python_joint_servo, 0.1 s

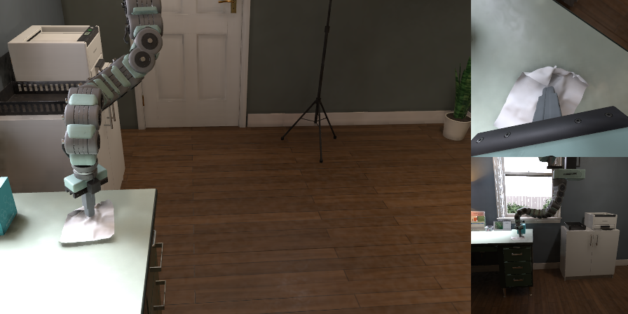R joints -17 8 29 20 49 -38 -43, 580 -134 778, -10 -9 -99, -75 67 2, 0. Torso joints 302. Base. Camera 1656 231 1565, -87 6 -49, 5 100 2
arm.servo_j([-0.300, 0.140, 0.502, 0.344, 0.860, -0.665, -0.744])
arm.gripper.move(0.000)
torso.move(0.302)
base.move(0.000, 0.000, 0.000)

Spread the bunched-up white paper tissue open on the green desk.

arm.servo_j([-0.261, 0.131, 0.509, 0.356, 0.887, -0.664, -0.745])
